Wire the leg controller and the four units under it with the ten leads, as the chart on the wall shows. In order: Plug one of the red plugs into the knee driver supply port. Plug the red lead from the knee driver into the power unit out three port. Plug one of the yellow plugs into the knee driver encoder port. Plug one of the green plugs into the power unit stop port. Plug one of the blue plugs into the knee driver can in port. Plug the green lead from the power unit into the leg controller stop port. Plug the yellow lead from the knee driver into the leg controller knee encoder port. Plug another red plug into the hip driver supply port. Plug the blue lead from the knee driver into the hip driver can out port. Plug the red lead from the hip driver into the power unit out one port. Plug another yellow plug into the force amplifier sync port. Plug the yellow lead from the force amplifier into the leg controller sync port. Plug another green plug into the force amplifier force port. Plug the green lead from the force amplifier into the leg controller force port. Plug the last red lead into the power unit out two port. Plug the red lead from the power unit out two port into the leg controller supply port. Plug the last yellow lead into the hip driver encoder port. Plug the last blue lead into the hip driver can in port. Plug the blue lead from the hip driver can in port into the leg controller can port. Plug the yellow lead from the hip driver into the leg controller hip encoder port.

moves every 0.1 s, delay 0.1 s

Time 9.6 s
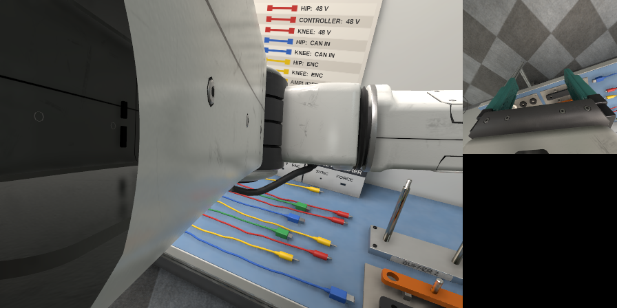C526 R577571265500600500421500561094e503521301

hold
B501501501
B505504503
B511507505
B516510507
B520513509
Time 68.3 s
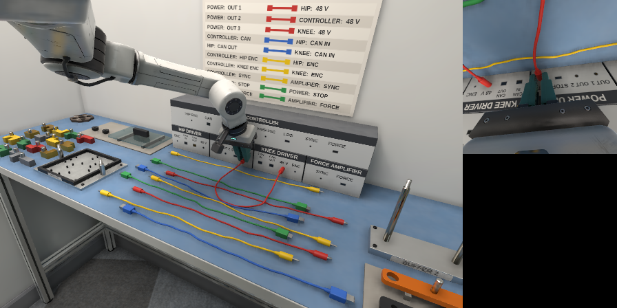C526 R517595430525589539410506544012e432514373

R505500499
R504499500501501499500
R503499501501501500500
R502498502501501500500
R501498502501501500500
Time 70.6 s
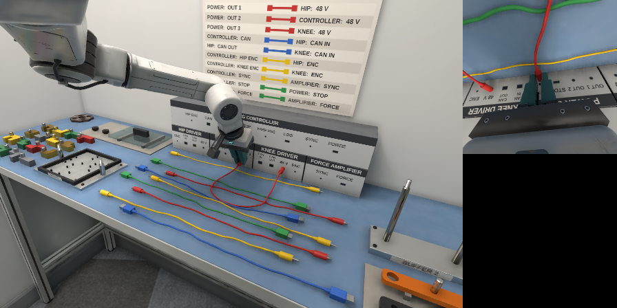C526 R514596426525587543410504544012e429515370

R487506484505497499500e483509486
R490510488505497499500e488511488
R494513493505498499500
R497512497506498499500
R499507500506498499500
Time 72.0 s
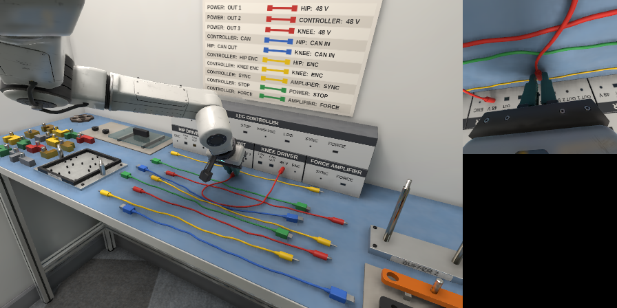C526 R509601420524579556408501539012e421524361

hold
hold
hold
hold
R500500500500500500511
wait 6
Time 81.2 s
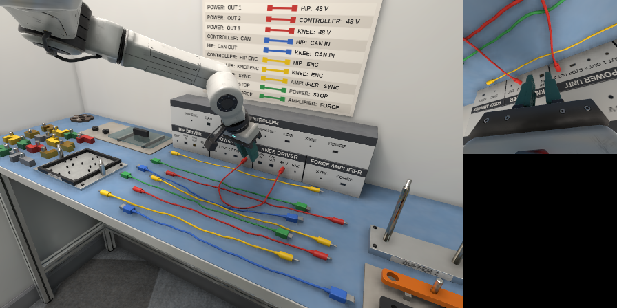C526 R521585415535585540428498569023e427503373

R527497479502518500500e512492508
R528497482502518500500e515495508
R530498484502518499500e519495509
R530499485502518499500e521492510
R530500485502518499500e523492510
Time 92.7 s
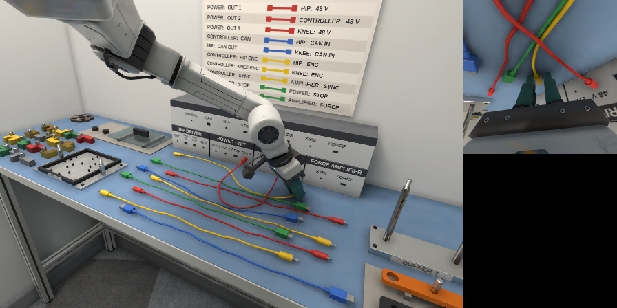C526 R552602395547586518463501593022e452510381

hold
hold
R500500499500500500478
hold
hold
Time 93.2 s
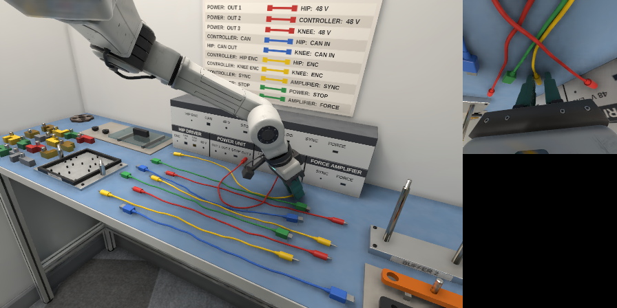C526 R551602395547586518463501593022e452510381

R500499500
hold
hold
hold
R500496500500496500500
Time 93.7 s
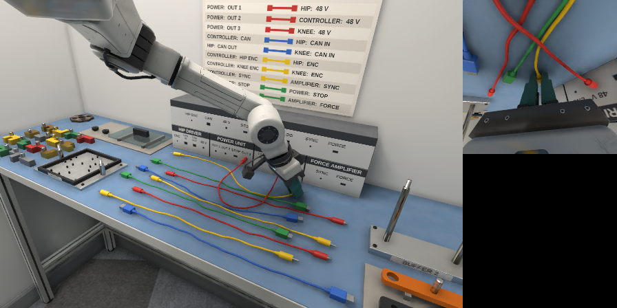C526 R551602395547586518463501593011e452510381

R500492501500492500500
R499489502500488500500
R499490504500484500500e499505498
R498491507501482500500e500506498
R498493510501482500500
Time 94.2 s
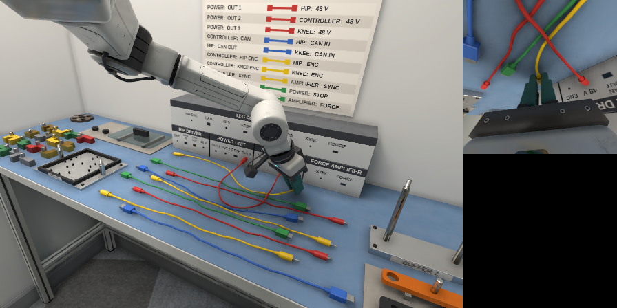C526 R551598396544586525449501586011e451512380

R496496511500482500500
R497497511500481500500
R497498511501481500500
R498498511500482500500
R499499511500483500500e511505500
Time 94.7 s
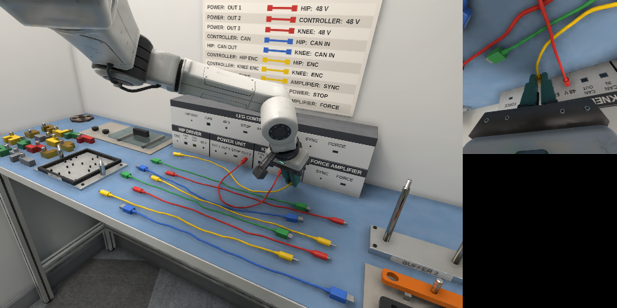C526 R549596401533586539423500564011e452518378

R501499511500484500500e513505500
R503499509501489500500
R503499508501495500500
R502500504500498500500
hold
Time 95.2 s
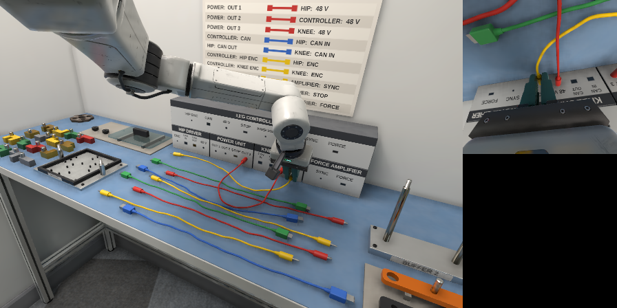C526 R550596406523586545411500545011e457520378

hold
hold
R501500501
R502500502
R502500503
R502500503
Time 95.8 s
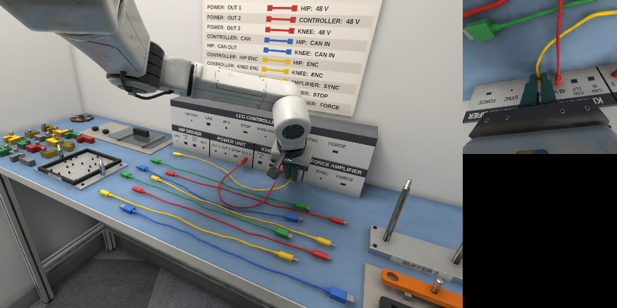C526 R550596407523586545410500545011e457520378

R502499504
R503499504
hold
R501500502
R501500502
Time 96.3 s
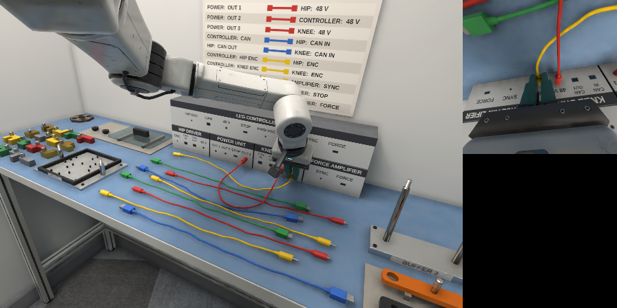C526 R551596409523586545410501544011e458520378

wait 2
R502500504
R503500506
R505500509
R506499510
R506499512
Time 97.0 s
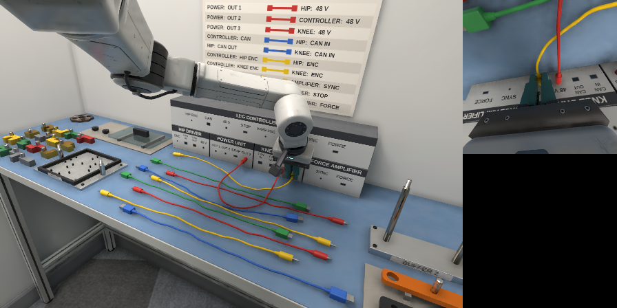C526 R551596410522587544410500544011e459520379

R506499512
hold
hold
R502499504
R500499501
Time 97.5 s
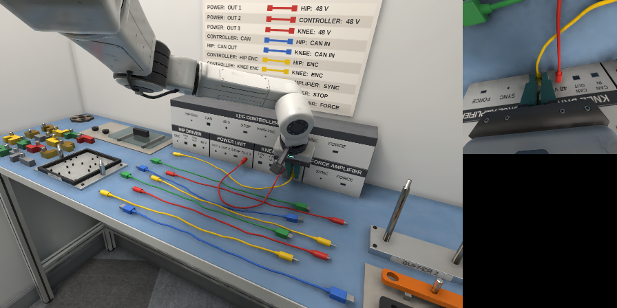C526 R552596411522587543410500544011e460520379

R500499500e498498501
hold
hold
hold
R500499500500500500516
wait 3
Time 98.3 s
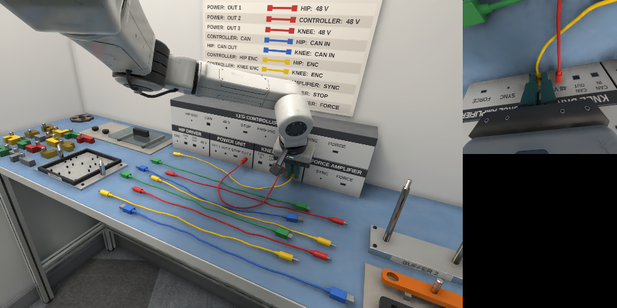C526 R552596411523586545410500545011e460520379

hold
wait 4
R500500500
hold
hold
R499495499
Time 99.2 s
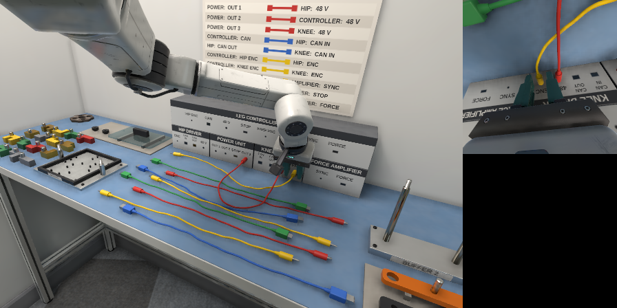C526 R552596411523586545410500545027e460520379

R497486497500499500500
R489479493501495500500
R476479487500489500500
R463482485500484500500e475496497
R453486489500481500500e470497495
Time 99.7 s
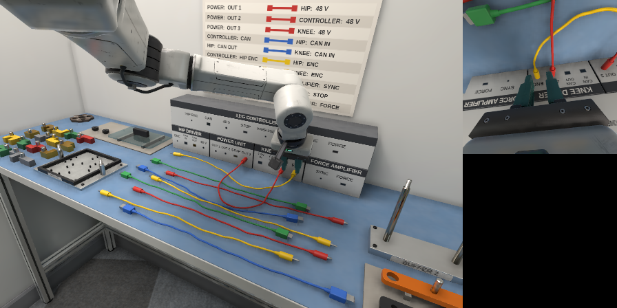C526 R547589408520586547407500538027e455518379

R448491497500480500500e467499492
R446495506500480501500e466501490
R446498514500480501500e467500489
R447500519500479500500e469501488
R447500521500479500500e471499488
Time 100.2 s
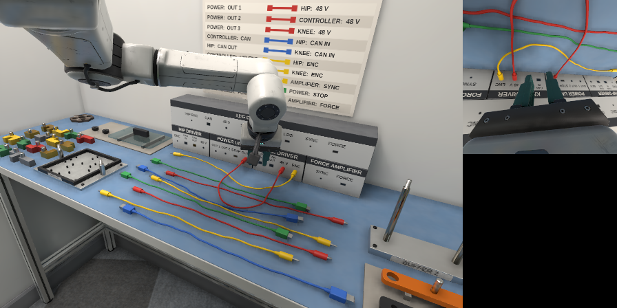C526 R521585407502586551400500504027e438517374

R448500521499480500500e473498488
R448499520499480501500e475499488
R448499521500480501500e477500487
R449500520500480500500e480499488
R449500520500480500500e480498488
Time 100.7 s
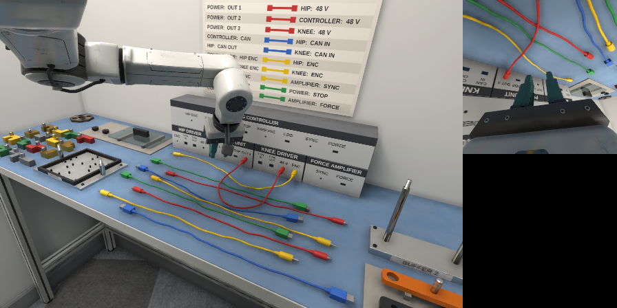C526 R494585417484586548405500468027e424517367

R449500520500480500500e482499489
R448499520500480500500e484499489
R448500520500480501500e486499490
R449500519500481501500e489499492
R453502518500481500500e493501494
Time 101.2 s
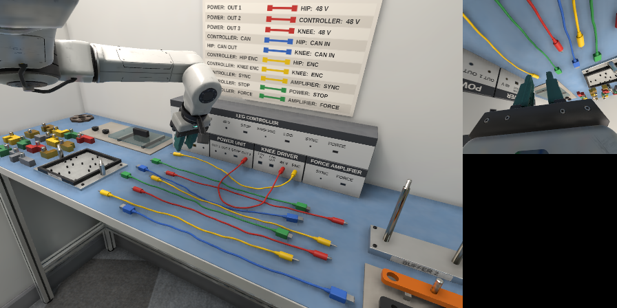C526 R466585426468587539423500436027e416516361

R457505516501480500500e497503496
R467509512501482500500e502505499
R480513507500485500500
R490511503500490500500
hold
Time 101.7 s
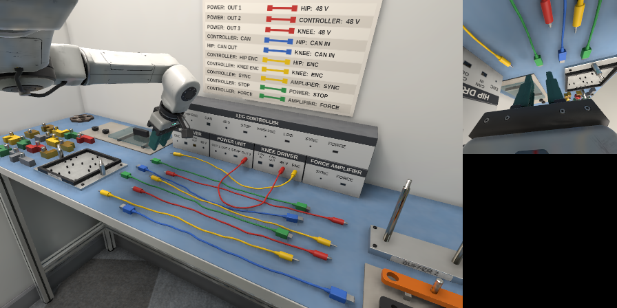C526 R447588433458587527447500415027e415518359

R499501499500499501500
hold
R500500500500500500500
R500501500
R500509500
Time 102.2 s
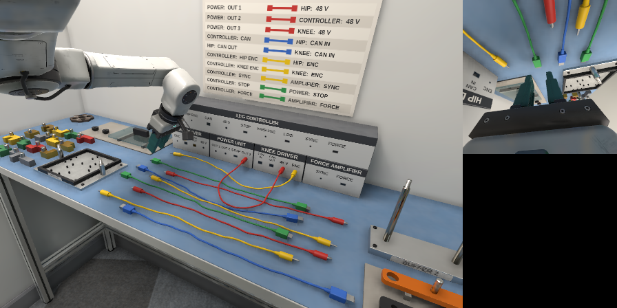C526 R446590433456586525451500413027e416519360

R501519501
R501524501500499500500
R501523501
R501517500
R500511500e503502501
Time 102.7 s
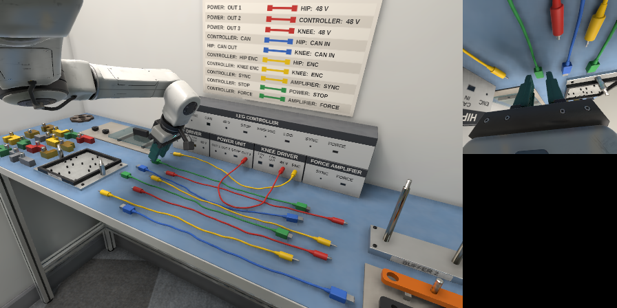C526 R446599433456587524452500412027e419524359

hold
hold
hold
R500500500500499500473
hold
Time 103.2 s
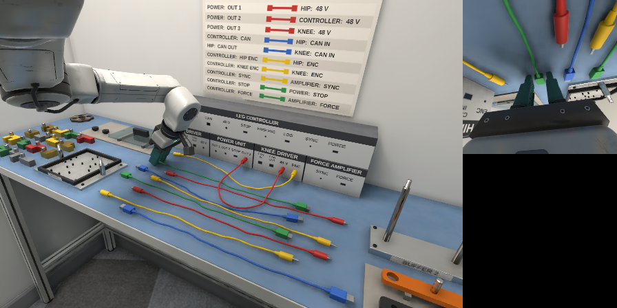C526 R446602433456586524452500412027e420524360

R500500500500500500500
hold
hold
hold
R501498500
R501490500500501500500
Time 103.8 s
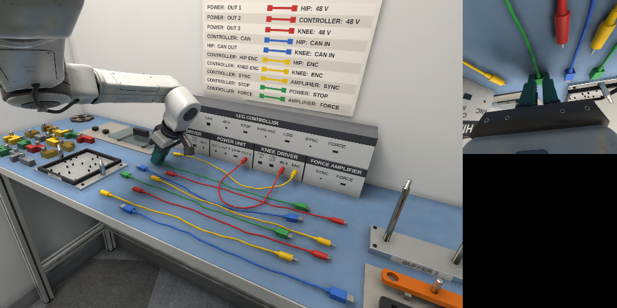C526 R446602434456586524452500412016e420525360

R503481499500503500500
R509477498500508500500
R516478497500513500500
R521480496500517500500
R523483495500519500500e492487501
